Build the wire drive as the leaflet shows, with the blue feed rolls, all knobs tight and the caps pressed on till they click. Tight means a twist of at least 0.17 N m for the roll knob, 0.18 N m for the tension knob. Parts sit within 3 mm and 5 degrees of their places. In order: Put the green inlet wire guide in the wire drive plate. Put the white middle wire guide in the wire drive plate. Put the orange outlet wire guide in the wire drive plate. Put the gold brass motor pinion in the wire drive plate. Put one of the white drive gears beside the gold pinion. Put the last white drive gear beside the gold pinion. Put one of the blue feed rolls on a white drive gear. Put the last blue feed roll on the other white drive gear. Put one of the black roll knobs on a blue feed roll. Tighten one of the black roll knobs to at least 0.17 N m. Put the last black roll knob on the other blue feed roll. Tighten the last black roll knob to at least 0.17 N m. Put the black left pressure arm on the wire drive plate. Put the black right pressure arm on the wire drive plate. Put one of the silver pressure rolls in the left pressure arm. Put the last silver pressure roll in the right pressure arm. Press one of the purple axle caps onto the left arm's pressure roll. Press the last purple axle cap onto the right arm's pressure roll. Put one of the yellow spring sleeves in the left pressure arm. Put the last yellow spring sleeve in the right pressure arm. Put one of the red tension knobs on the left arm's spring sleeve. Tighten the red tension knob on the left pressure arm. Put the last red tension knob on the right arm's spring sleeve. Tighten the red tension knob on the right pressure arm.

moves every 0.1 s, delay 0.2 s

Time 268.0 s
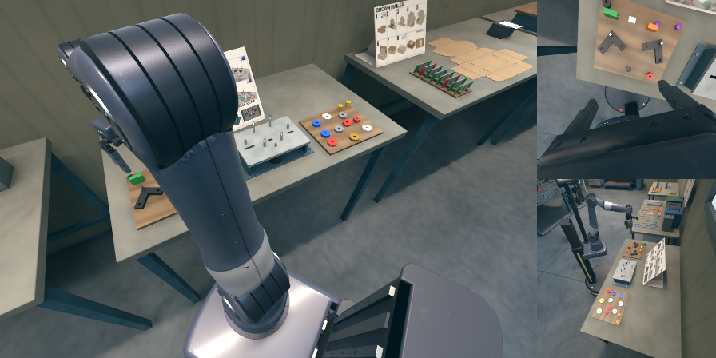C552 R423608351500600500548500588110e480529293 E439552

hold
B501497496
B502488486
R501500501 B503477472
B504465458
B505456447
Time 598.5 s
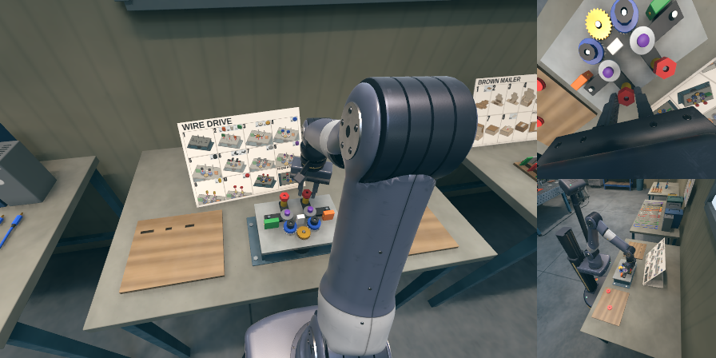C546 R530640372500600500403500524029e531533302 E490546

R501499499500523500500
R501499499500543500500
R500500499500553500500
R500500499500555500500
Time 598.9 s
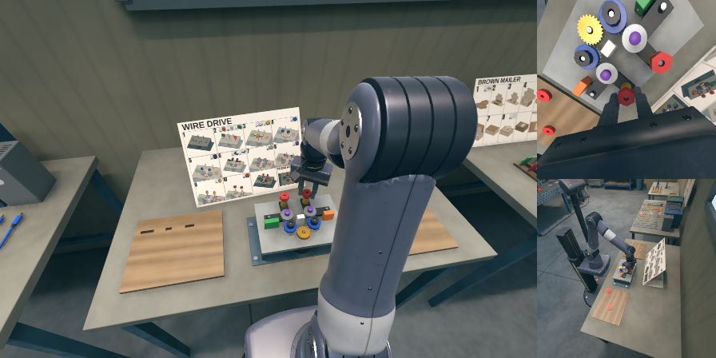C546 R530640372500600500416500555029e531533302 E490546

R500500499500555500500
R500500499500554500500
R500499499500554500500
R500499499500554500500
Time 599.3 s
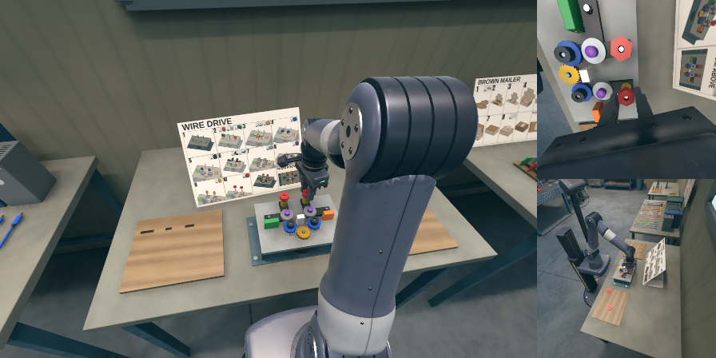C546 R530640372500600500483500598029e531533302 E490546

R500499499500554500500
R500499500500555500500
R500499500500555500500
R500499500500554500500
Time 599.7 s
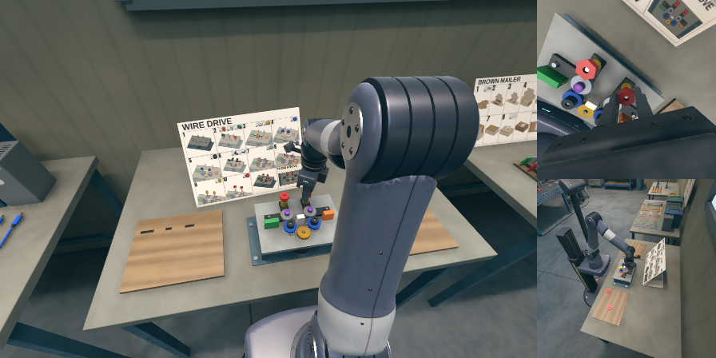C546 R530640371500600500560500580029e531533302 E490546

R500499500500554500500
R500499500500554500500
R501499500500554500500
R501500500500554500500
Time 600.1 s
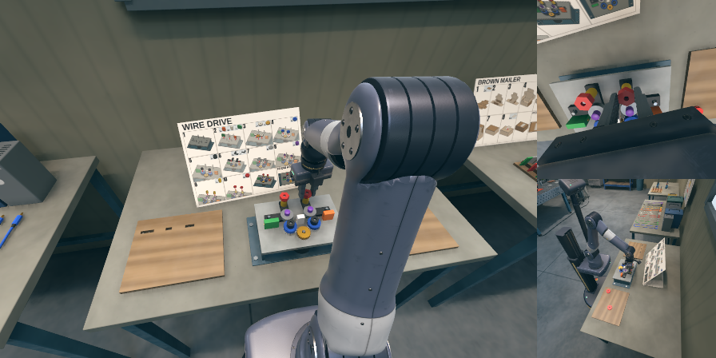C546 R530640372500600500599500511029e531533302 E490546

R501500500500554500500
R501500500500554500500
R501500500500554500500
R501499500500554500500
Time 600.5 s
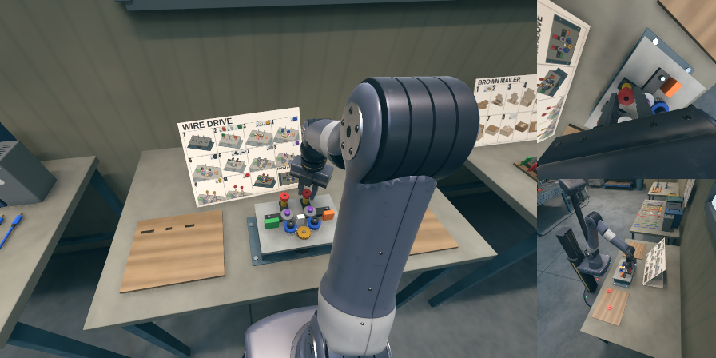C546 R530641372500600500576500435029e531533302 E490546

R501499500500554500500
R501499500500554500500
R502499500500555500500
R502500499500555500500
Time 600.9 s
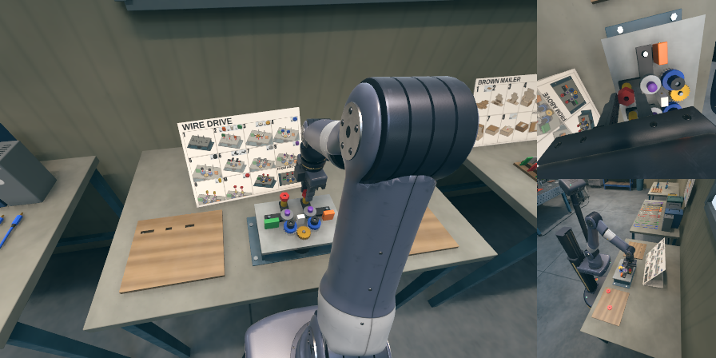C546 R530641372500600500506500400029e531533302 E490546

R502500499500554500500
R502500499500552500500
R501500499500544500500
R501499499500534500500
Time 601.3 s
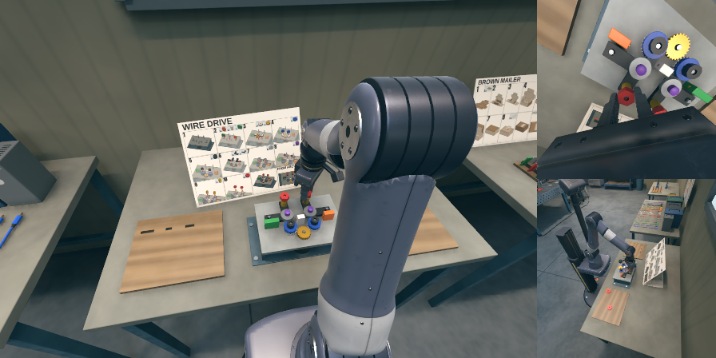C546 R530641372500600500432500427029e531533302 E490546

R501499499500524500500
R501499499500517500500
R501499499500509500500
hold
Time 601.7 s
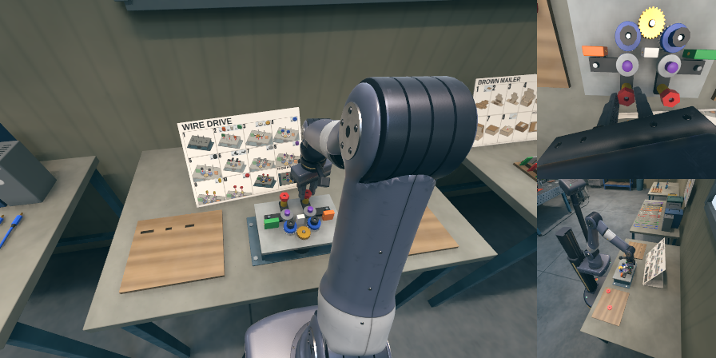C546 R530641371500600500410500457029e531533302 E490546

hold
hold
R501500499500505500500
R501500499500509500500
R500500500500507500500
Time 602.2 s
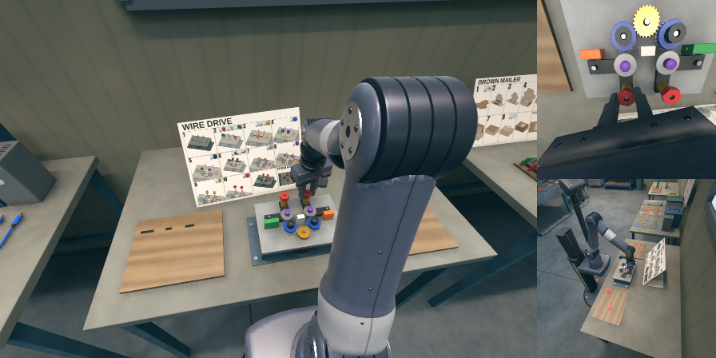C546 R530641371500600500407500462028e531533302 E490546

R500500500
hold
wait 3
R500500500500500500514
R500500500500500500508
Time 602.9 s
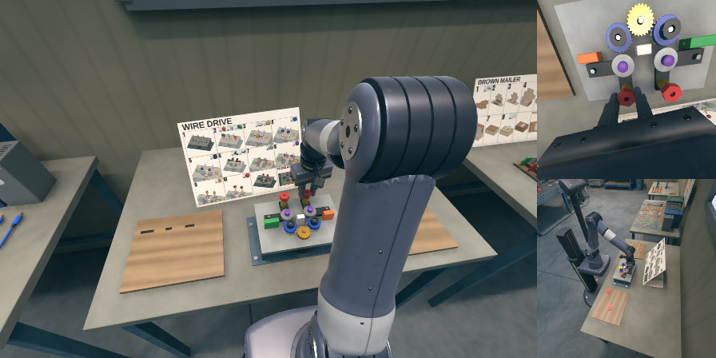C546 R530641371500600500405500468028e531533303 E490546

hold
hold
R501499499500499500500
R501499499500481500500
R501499499500459500500
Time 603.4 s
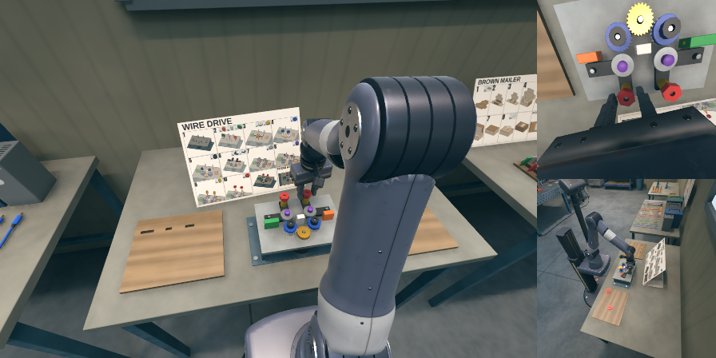C546 R530641371500600500405500468036e531533303 E490546

R500499500500448501500
R500500500500444501500
R501500499500445500500
R500500499500445500500
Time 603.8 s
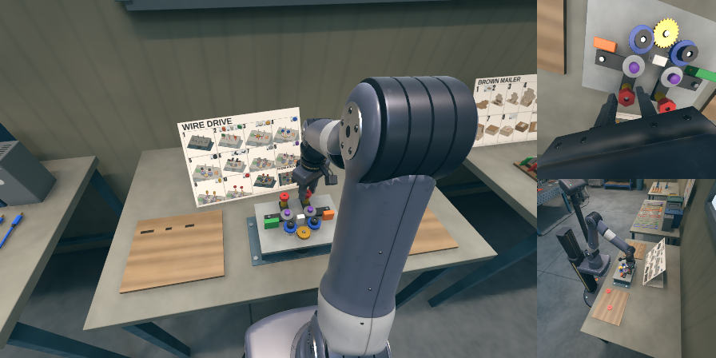C546 R530640372500600500441500419036e531533303 E490546

R500500500500444500500
R500500500500445500500
R501499500500445500500
R501499499500444501500
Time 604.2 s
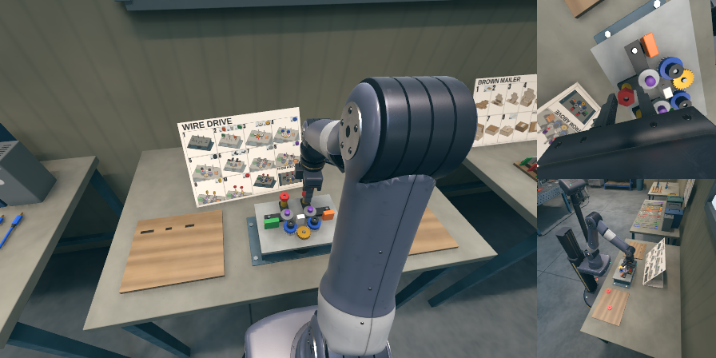C546 R530641372500600500520500402036e531533303 E490546

R501499500500444501500
R500500500500446500500
R500500500500463500500
R500500499500486500500
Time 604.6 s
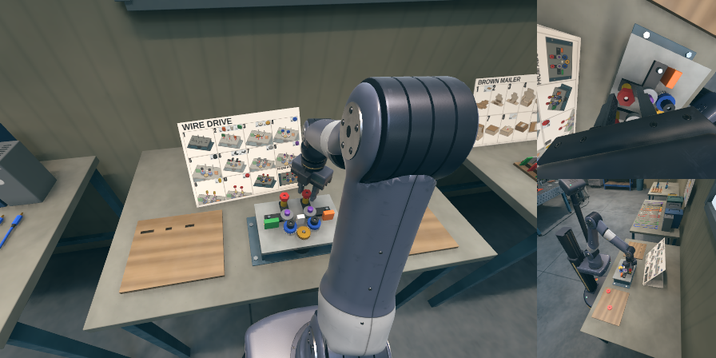C546 R530640372500600500586500449036e531533303 E490546

hold
R500499499500500500464
hold
hold
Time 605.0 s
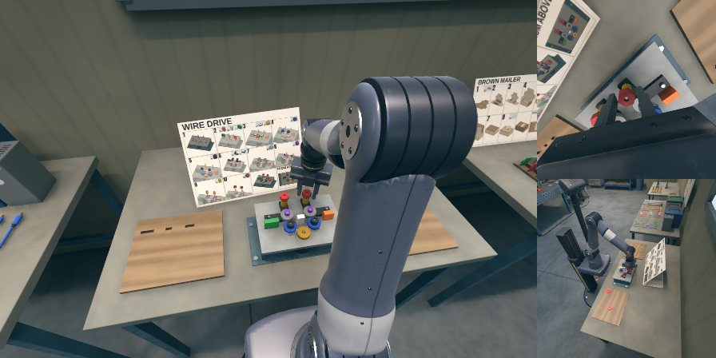C546 R530641372500600500595500470036e531533303 E490546

hold
hold
R501500500500504500500
R501500500500508500500
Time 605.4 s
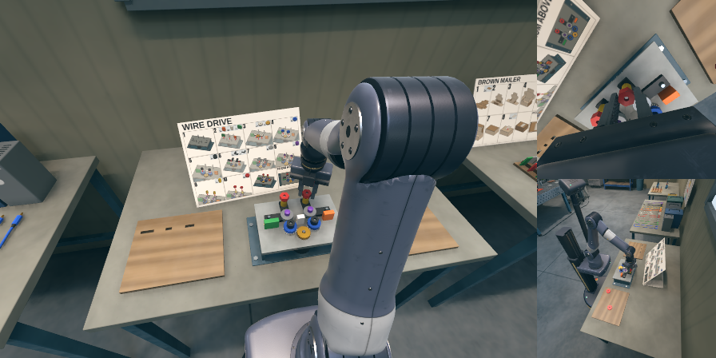C546 R530641372500600500595500470028e531533302 E490546

R501500499500507500500
R500500499500504500500
hold
hold
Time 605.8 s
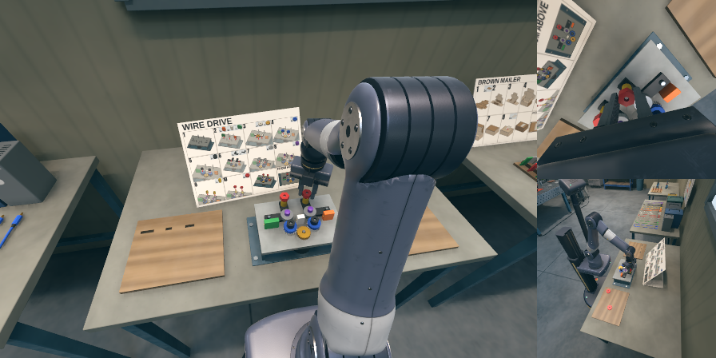C546 R530641372500600500593500463028e531533303 E490546

hold
R500500499500505500500
R501500499500509500500
R501500500500508500500
hold
